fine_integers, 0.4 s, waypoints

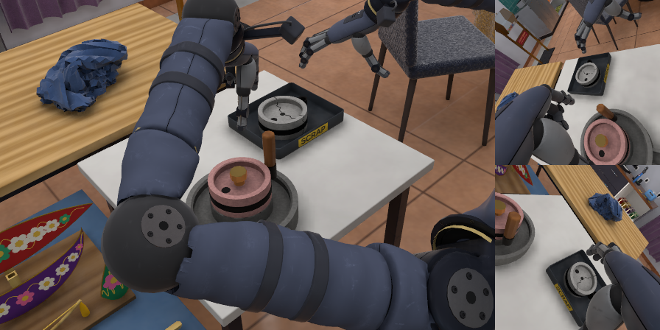R 521 -111 242, 0 0 -100, 88 48 0, 96, tips 15 -36 107, 21 129 107, 4 130 108, -13 131 104, -31 125 84. L 491 156 314, -1 1 -100, -66 75 2, 72, tips 15 12 123, 16 -106 124, 6 -44 74, -10 -40 66, -21 -39 60. Camera -87 582 785, 62 -44 -65, -63 -77 -8
52119,-11079,24168,16032,26995,40,9600,1506,-3577,10663,2116,12932,10740,385,12990,10810,-1279,13095,10439,-3053,12470,8382,49052,15559,31415,11046,-29332,-211,7234,1488,1243,12293,1556,-10593,12362,636,-4389,7419,-989,-4019,6591,-2116,-3881,5951

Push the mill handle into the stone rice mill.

52227,-11038,24207,16030,26994,41,9600,1499,-3584,10739,2042,12929,10677,380,12992,10804,-1271,13008,10502,-3034,12455,8385,48993,16121,32215,11033,-29327,-260,7186,1466,1237,12256,1574,-10591,12335,641,-4320,7424,-993,-4018,6603,-2080,-3873,5858
